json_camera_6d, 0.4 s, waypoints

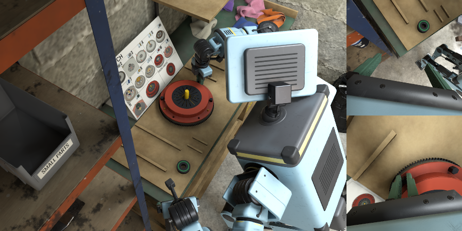R 131 -167 1536, 0 57 82, 47 73 -50, 14. L 11 305 1107, -9 11 99, 98 -16 11, 110. Base. Camera 1237, 0 -57 -82
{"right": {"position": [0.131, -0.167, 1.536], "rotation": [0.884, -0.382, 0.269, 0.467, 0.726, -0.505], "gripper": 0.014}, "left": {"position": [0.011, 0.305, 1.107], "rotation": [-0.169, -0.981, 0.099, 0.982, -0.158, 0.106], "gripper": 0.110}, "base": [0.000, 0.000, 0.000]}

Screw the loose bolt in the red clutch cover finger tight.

{"right": {"position": [0.132, -0.168, 1.537], "rotation": [0.885, -0.384, 0.264, 0.466, 0.724, -0.508], "gripper": 0.029}, "left": {"position": [0.011, 0.305, 1.107], "rotation": [-0.168, -0.981, 0.099, 0.982, -0.158, 0.106], "gripper": 0.110}, "base": [0.000, -0.001, -0.001]}
